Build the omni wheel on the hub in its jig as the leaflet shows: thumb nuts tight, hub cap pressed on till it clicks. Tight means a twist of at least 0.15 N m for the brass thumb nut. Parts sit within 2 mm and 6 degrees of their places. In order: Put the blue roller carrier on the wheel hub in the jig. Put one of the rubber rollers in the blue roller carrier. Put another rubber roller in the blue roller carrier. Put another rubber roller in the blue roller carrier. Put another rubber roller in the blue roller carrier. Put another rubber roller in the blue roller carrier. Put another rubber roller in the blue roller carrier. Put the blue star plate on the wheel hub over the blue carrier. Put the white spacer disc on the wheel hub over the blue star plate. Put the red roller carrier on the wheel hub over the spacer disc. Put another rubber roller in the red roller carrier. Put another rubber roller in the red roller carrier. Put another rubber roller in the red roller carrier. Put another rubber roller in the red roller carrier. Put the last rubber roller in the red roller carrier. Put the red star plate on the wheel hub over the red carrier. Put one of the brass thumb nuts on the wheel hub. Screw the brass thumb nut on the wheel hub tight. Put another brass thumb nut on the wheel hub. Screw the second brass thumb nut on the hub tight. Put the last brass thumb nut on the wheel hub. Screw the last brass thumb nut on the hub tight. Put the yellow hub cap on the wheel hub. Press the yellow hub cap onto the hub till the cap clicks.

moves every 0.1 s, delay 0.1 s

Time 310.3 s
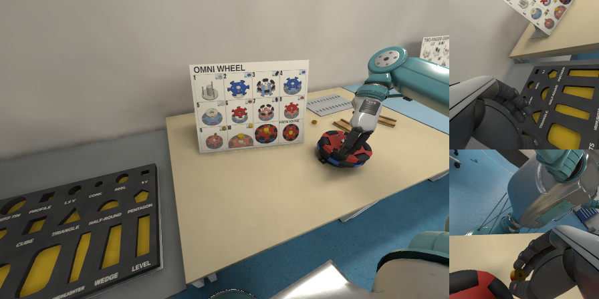C544 R588578333495600495442493419014t514532624i523561625m506561625e620540291 L391561253500600500479500402031t515476625i524430626m506430625e377556173 E477544

R572500534e486478516
R553500522502509497500e477470518 Le497498499
R521500508
Re490491504
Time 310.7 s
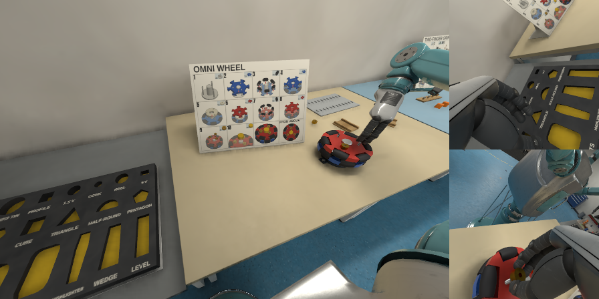C544 R608578344496600497432495427014t514532624i523561625m506561625e614529297 L391560253500600500479500402031t515476625i524430626m506430625e377555173 E477544

Re493493501
Re493494501
R500500501500500499500e493494502
Re493494502 Le497501501
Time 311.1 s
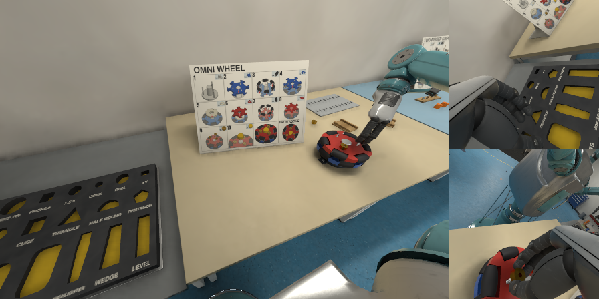C544 R608579344497600497432496427014t514532624i523561625m506561625e613529298 L391561253500600500479500402031t515476625i524430626m506430625e377555173 E477544

R499500499
hold
R500501501501500501500
R501501500502500502500t502509498
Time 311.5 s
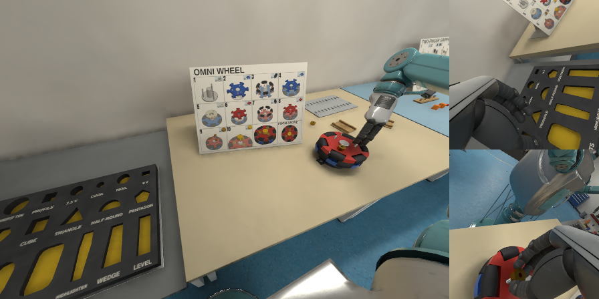C544 R608581345498600497432496427014t514532624i523561625m506561625e613529299 L391563254500600500479500402031t515476625i524430626m506430625e377556173 E477544

R502503499
R501503499
R500503500e501505500
R500503500e501506501
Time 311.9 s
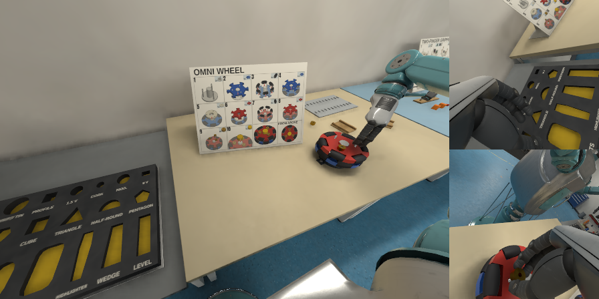C544 R608582345496600499432496426011t515534624i523560624m506559625e614530298 L391563254500600500479500402031t515476625i524430626m506430625e377556173 E477544

R500504500e501505501
R500504500e501503500
R500504500e500503501
R500504500e500504500 Le501498498
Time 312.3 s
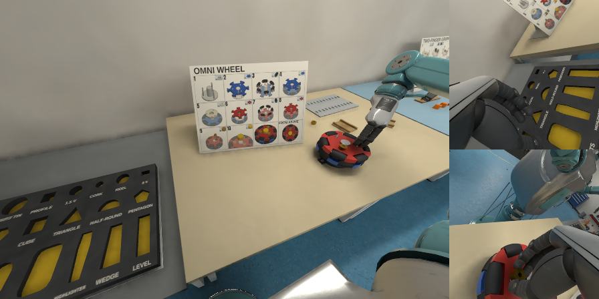C544 R608583345496600499432496426013t515532624i523561625m506560625e614531298 L391562253500600500479500402031t515476625i524430626m506430625e377556173 E477544

hold
R501502499
hold
hold
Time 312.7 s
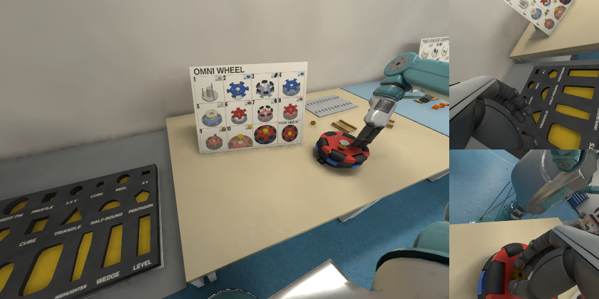C544 R608584345496600499432496426013t515532624i523561625m506560625e614533298 L391563254500600500479500402031t515476625i524430626m506430625e377556173 E477544

hold
hold
R500502500498522499500t500511497i499494499m500494498
R500502499497544499500
R501501499498555500500t501512497e528532458
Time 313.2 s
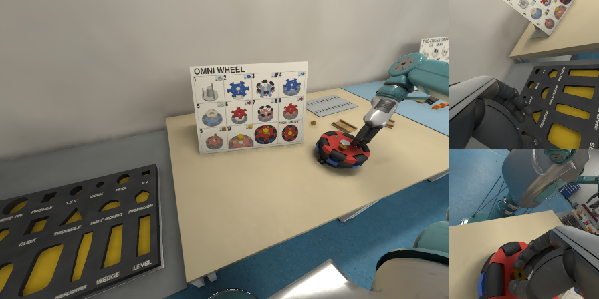C544 R608584345497600498419496441013t514532624i524561625m506560625e616534297 L391563254500600500479500402031t515476625i524430626m506430625e377556173 E477544

R501501499499557500500
R501502499500557500500t503510497i499496498e522539448
R500502499500557500500t503509498m500495498
R501501499500558500500t502508498i500497499m500496498
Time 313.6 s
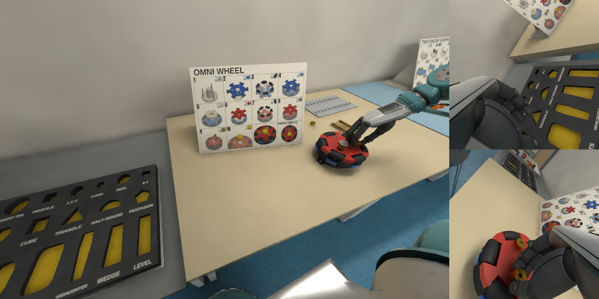C544 R608584345497600500401497516013t514532624i524560625m506560625e625549279 L391563254500600500479500402031t515476625i524430626m506430625e377556173 E477544

R500501499500558500500t502508498
R500501499500557501500t502510497i499496499e503520457
R500501499500556501500m500495498
R499501499500556500500e500508474
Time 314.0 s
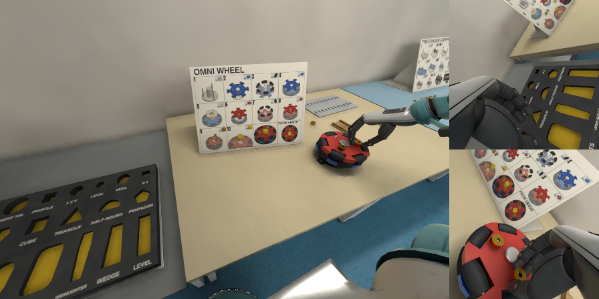C544 R608584345498600502444497583013t514533624i524561625m507560625e629557260 L391562254500600500479500402031t515476625i524430626m506430625e377555173 E477544

R499501499500557500500m499494497
R499501499501557500500t503511497i499494498m499493497e501496500
R499501500501557500500
R499501501500557500500
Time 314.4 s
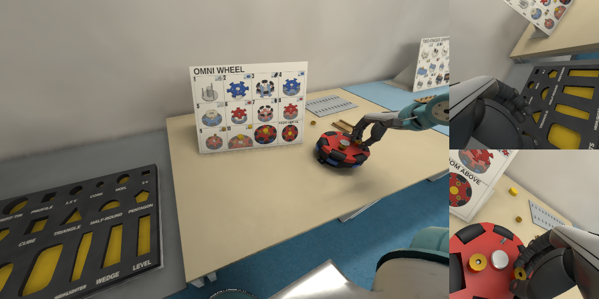C544 R608583344500600502521498598013t515533624i524561625m506560625e629557254 L391562253500600500479500402031t515476625i524430626m506430625e377555173 E477544

R499501500500557500500
R499501501500557499500
R499501501500553499500
R499500501500536499500
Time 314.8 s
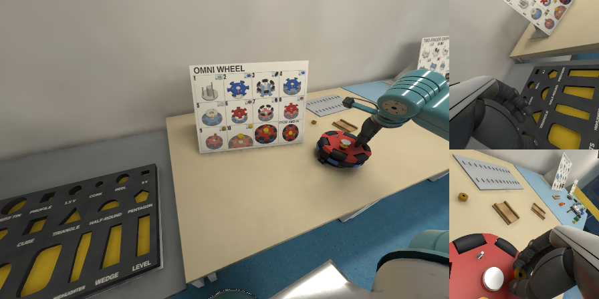C544 R608583344502600501585498553012t515533624i524561625m506560625e629549269 L391561253500600500479500402031t515476625i524430626m506430625e377555173 E477544

R500500500500518499500
R500500500500508499500
R500501500499506499500
R500501500499505500500
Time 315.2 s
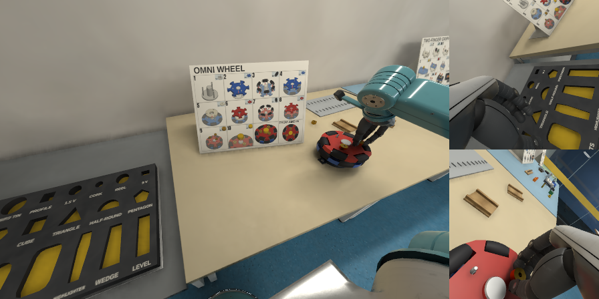C544 R608583344503600501595497530012t515533624i524561625m506560625e626545278 L391561253500600500479500402031t515476625i524430626m506430625e377555173 E477544

R500501500500505500500
R500500500500505500500
R501500500500506500500e498493504
R501500500500506500500
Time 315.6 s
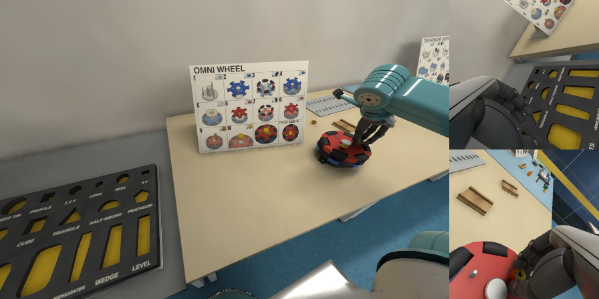C544 R608583344503600500598497522012t515533624i524561625m506560625e625544280 L391562253500600500479500402031t515476625i524430626m506430625e377555173 E477544

R500500500500505500500
R500501501500505500500
R501500501500505500500
R501500500500505500500
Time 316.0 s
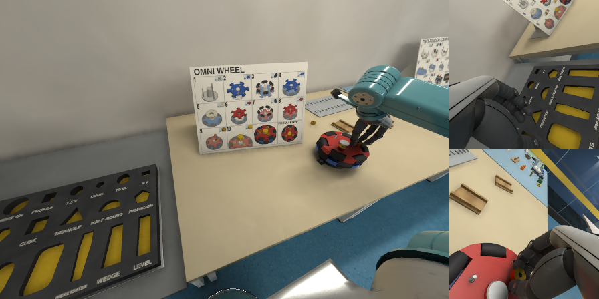C544 R608584345503600500599497515012t515532624i524560625m506559624e624543282 L391563254500600500479500402031t515476625i524430626m506430625e377556173 E477544

R500500500500505500500
R499501500500504500500
R499501500500503499500
R500500500500503500500
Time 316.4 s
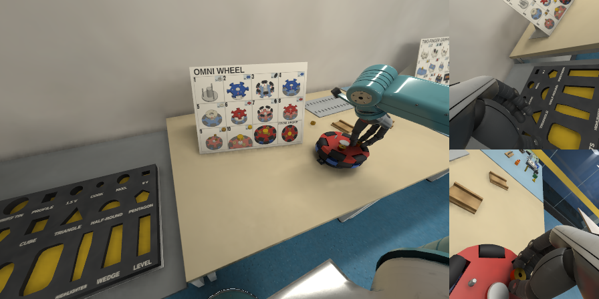C544 R608584345503600500600497509012t515532624i524560625m506559624e624541284 L391563254500600500479500402031t515476625i524430626m506430625e377556173 E477544

R500501500499502500500
hold
hold
hold
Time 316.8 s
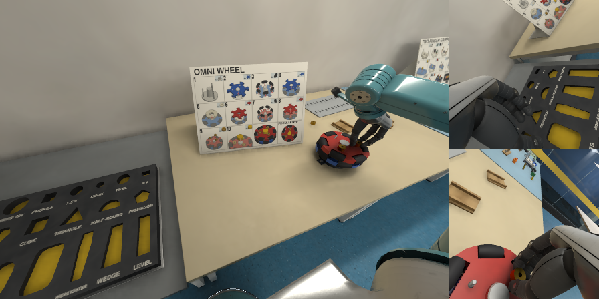C544 R608584345503600500600497506012t515532624i524560625m506559624e624540284 L391563254500600500479500402031t515476625i524430626m506430625e377556173 E477544

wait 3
R499500501500501499500t501508498i499496499m500496499
R499499501500497499500t500502500i500499500m500499500e500487498 Le500500500
R500497500501479499500t500499500i500501500m500501500e506471481
R500495500500459499500t500499500i500501500
R499494500500446499500t500499500i500502500m500502500
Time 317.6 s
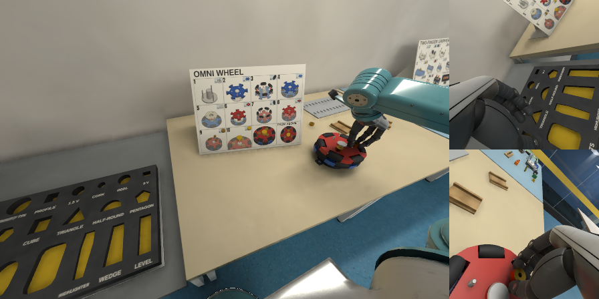C544 R608586346503600501599497513014t515531625i524561625m506560625e624538283 L391564254500600500479500402031t515476625i524430626m506430625e377558174 E477544

R500495499500445500500t500498500i500503500m500503500
R500499498500448501500t500496500i500505500m500505500
R500500499500449501500i500505500m500506500
R501500499500453501500m501504500
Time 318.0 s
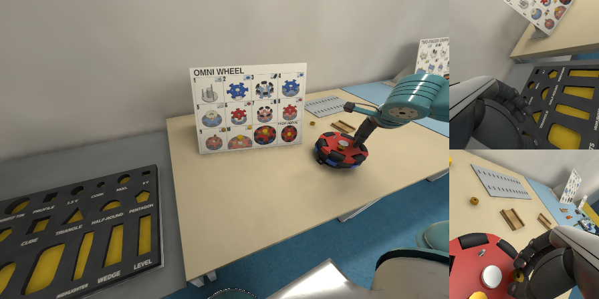C544 R608583345504600502570496572019t515529625i524564625m506563625e626519263 L391563254500600500479500402031t515476625i524430626m506430625e377557174 E477544

R502499499500459501500i499501500
R501500499500462501500
R502500500501465501500e502509490
R503499500501467501500e510532492 Le500497498
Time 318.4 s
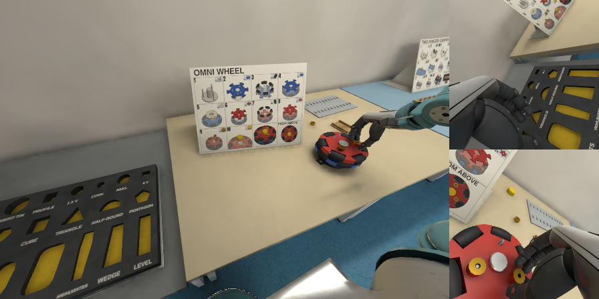C544 R608583345501600502506498600027t515526625i524568625m507567625e625514253 L391563254500600500479500402031t515476625i524430626m506430625e377557174 E477544

R501500501500466500500e513543498
R500500500500461500500
R500501500500456500500
R500500501500452500500
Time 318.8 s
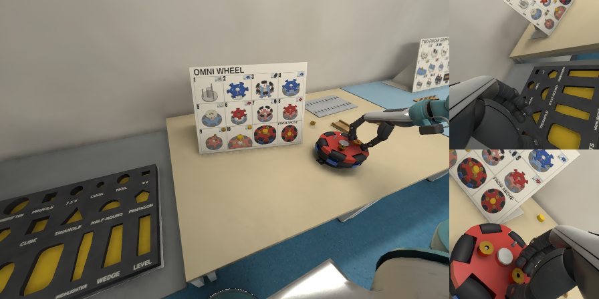C544 R608583345499600503458497591027t515526625i523568625m507567625e629527252 L391563254500600500479500402031t515476625i524430626m506430625e377556173 E477544

R500500501499449500500
R500501501499448499500
R500501501500448499500
R500501500500448499500
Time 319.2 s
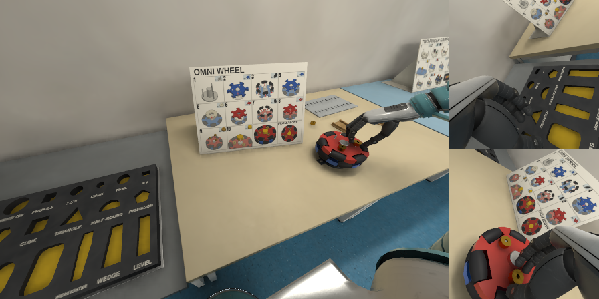C544 R608583345497600502409497541027t515526625i523568625m507567625e629537267 L391563254500600500479500402031t515476625i524430626m506430625e377556173 E477544

R500501500499449499500
R500501500498462499500
R500501500498479499500
R500501499499489499500
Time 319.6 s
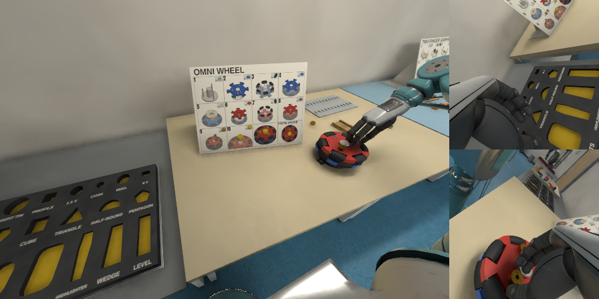C544 R608582345496600500402496480027t515526625i523568625m507567625e622541287 L391563254500600500479500402031t515476625i524430626m506430625e377556173 E477544

R500500499500492499500
R500500500500492499500
R500501501500492499500
R500501500499492500500
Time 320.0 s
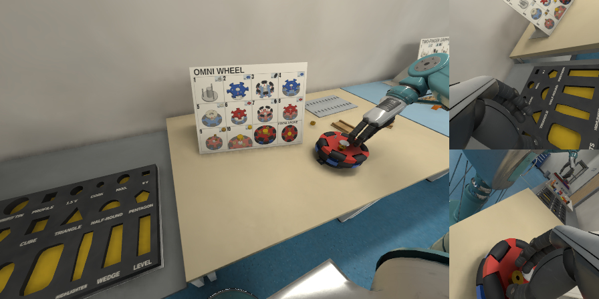C544 R608582345497600499408497462027t515526625i523568625m507567625e620542290 L391563254500600500479500402031t515476625i524430626m506430625e377556173 E477544

R500500500499492500500
R500500500500492500500
R499501501500492500500e497497506
R499500501500492499500
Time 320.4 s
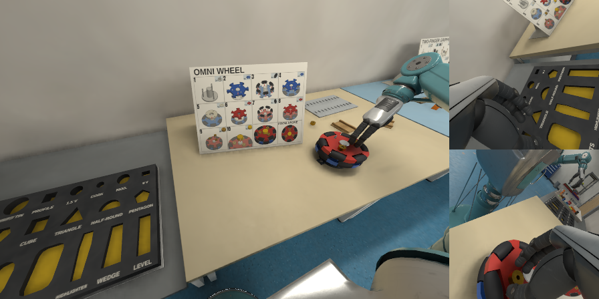C544 R608583345497600498413496451027t515526625i523568625m507567625e618543294 L391563254500600500479500402031t515476625i524430626m506430625e377556173 E477544

R500499500500492499500
R501500499500492500500
R501503500500486500500
R500505500500480500500
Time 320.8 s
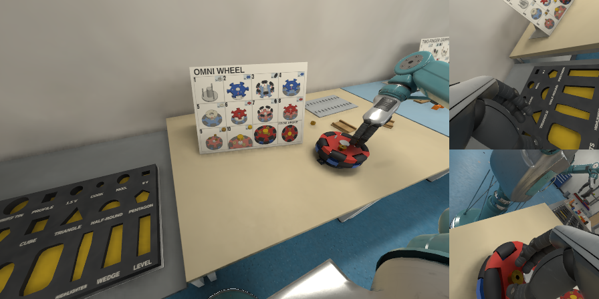C544 R608583345498600498418497443027t515526625i523568625m507567625e617539296 L391563254500600500479500402031t515476625i524430626m506430625e377556173 E477544

R500503500500485500500
Re494488505
Re497492502
R501500500
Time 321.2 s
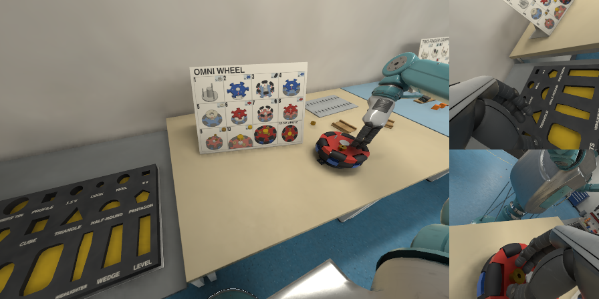C544 R608584345497600498432497427027t515526625i523568625m507567625e614534299 L391563254500600500479500402031t515476625i524430626m506430625e377556173 E477544

R500499500500499499500
hold
R500500500500500500500
Rt500506499i500496500m500496500
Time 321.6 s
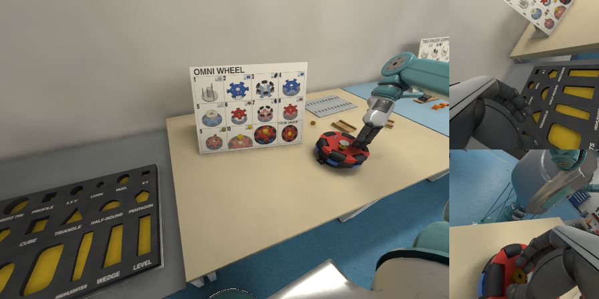C544 R608584345498600497432497426027t515526625i523568625m507567625e613532299 L391563254500600500479500402031t515476625i524430626m506430625e377556173 E477544

Rt500506499
Rt500506500m500495500
Rt500499500i500496500m500495500
hold
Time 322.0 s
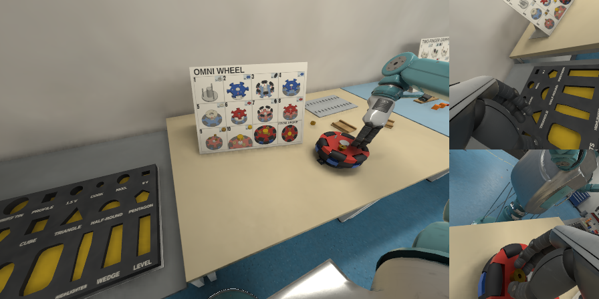C544 R608584345498600498432497427019t515530624i523564625m507564625e613532299 L391563254500600500479500402031t515476625i524430626m506430625e377556173 E477544

Rt501502499i500501500m499500500
Rt501507499i500500499m500499499
hold
R500501500500510500500i500499500
R500501500500531501500m500498499e516518481
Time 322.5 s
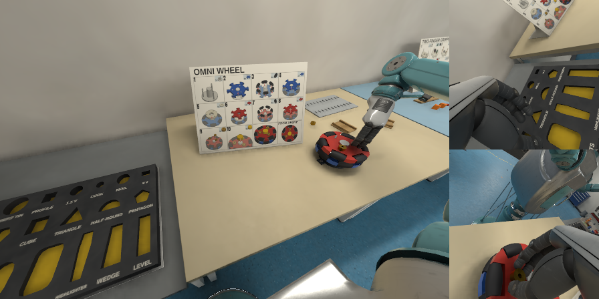C544 R608584345498600498432497427016t515531624i524563625m506561625e613532299 L391563254500600500479500402031t515476625i524430626m506430625e377556173 E477544

R501500500500548501500t501506498i500498500
R501500499500555501500t501507498i499497499m500497499e528534456
R501500499500557500500t502508498e525537451
R500500499500557500500t502509498i499496499m499496499
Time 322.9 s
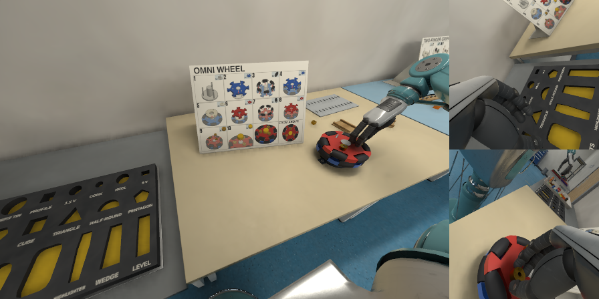C544 R609583345497600499403497476015t514532624i524563625m507561625e622542287 L391562254500600500479500402031t515476625i524430626m506430625e377556173 E477544

R500500499500556500500t502511497i500496499
R499500499500556501500t503511497i500495499m499495498
R500500498500556501500
R499500499500556500500e502517461
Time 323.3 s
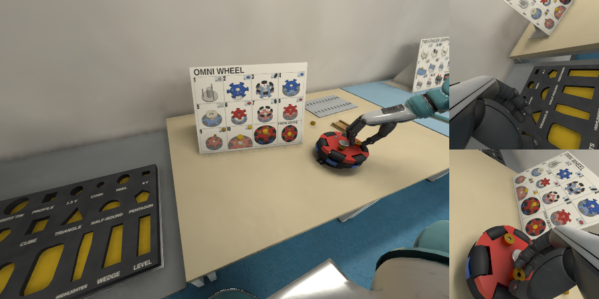C544 R608584345497600501415497553014t514532624i524562625m506560625e628557268 L391563254500600500479500402031t515476625i524430626m506430625e377556173 E477544

R498500500500556500500t503512496i499494498
R498500500501556500500e500505480
R498500500501556500500
R497500500501556500500e501493508
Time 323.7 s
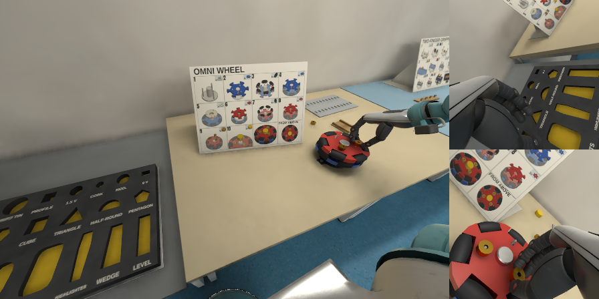C544 R609584345499600502480498598013t514533624i524562625m506560624e629561255 L391562254500600500479500402031t515476625i524430626m506430625e377556173 E477544

R497500501500556500500
R498500502500556500500e500481537
R498500502499556499500 Le501498499
R498500502499556499500e492472553
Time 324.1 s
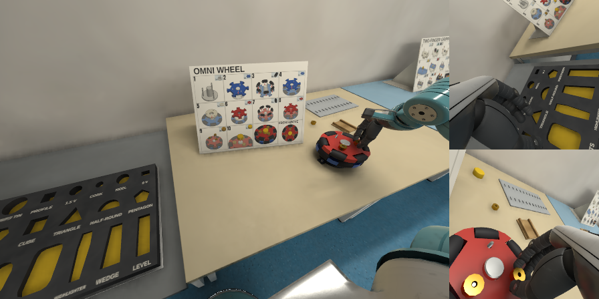C544 R608583344500600503556498582013t514533624i524562625m506560624e629555261 L391562253500600500479500402031t515476625i524430626m506430625e377556173 E477544

R499499502500547498500
R499499502499529498500
R499499501499515499500
R500499500499509500500
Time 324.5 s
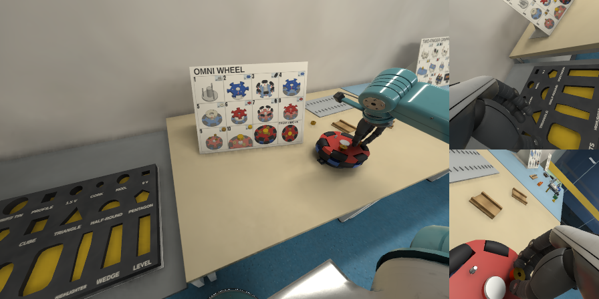C544 R608584345503600502594497533013t514533624i524562625m506560624e626547278 L391563254500600500479500402031t515476625i524430626m506430625e377556173 E477544

R500499501499507499500
R500499501499507499500
R500499500500507500500
R500499501500507500500
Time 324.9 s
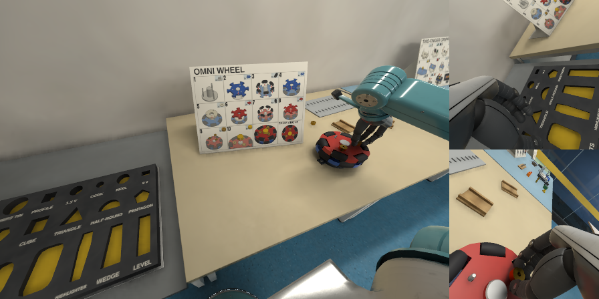C544 R608584345503600501598497521013t514533624i524562625m506560624e625545281 L391563254500600500479500402031t515476625i524430626m506430625e377556173 E477544

R499499501500506500500
R499500501499504500500t504512497
R499500500500502500500
R499499500500501500500
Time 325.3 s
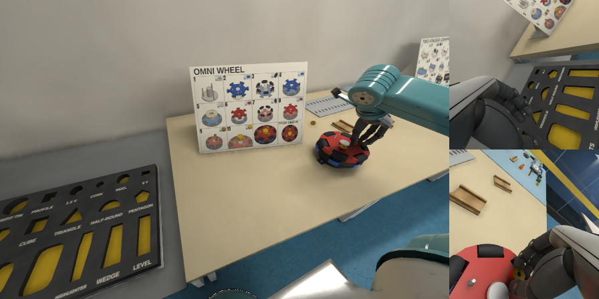C544 R608584345503600500599497513013t514533624i524562625m506560624e624542283 L391563254500600500479500402031t515476625i524430626m506430625e377556173 E477544

hold
R500500501
Ri498493498
hold
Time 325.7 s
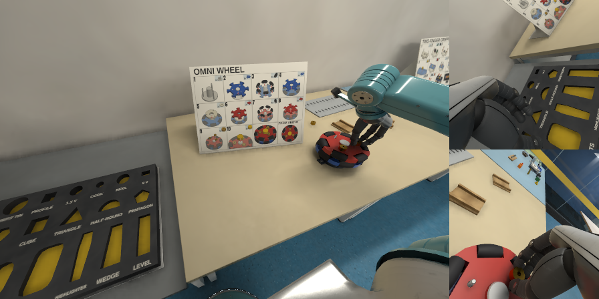C544 R608584345503600500599497512013t515533624i524562625m506560624e624542283 L391563254500600500479500402031t515476625i524430626m506430625e377556173 E477544

hold
R500499501t502506499i500496499m500498500
R500498502500496499500t500501500i501500500m500499500
R500496502500478499500t500499500i500501500m500501500
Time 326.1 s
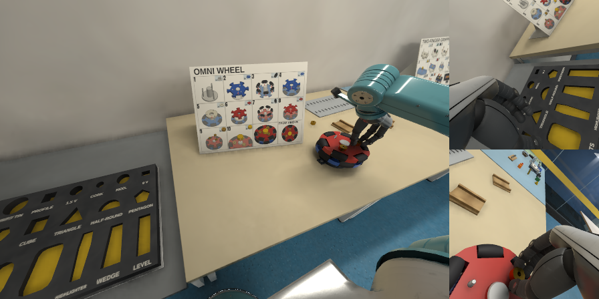C544 R608584345503600500599497512014t515533624i523563625m506560625e624542283 L391563254500600500479500402031t515476625i524430626m506430625e377556173 E477544

R500495501500457500500t500499500i500502500m500502500
R501496499500446500500t501498499i500503500m500502499e515467444
R501499499500444500500t500498499i500503500m500502499e511460441
R500499500499437500500t500497500m500503500
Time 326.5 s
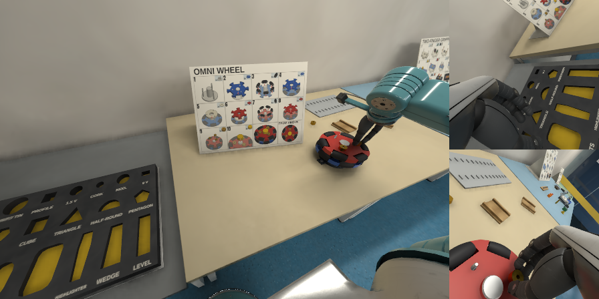C544 R608583346503600502584497554018t515530624i524565625m505563625e628541272 L391563254500600500479500402031t515476625i524430626m506430625e377556173 E477544

R500497499500439500500t500497500
R501499499501450501500m500502500
R502500500501455501500t500498500i500501500m501502500
R502500500501458501500
